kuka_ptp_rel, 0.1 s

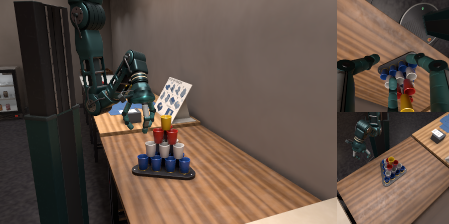R joints 15 -1 144 -25 -108 -156, 328 -112 1052, 0 0 -100, -58 81 0, 60, tips 0 -38 152, 33 19 152, -33 19 152. Torso joints 805. Base. Camera 621 -944 1352, -22 94 -27, 97 23 1

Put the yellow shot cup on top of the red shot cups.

END
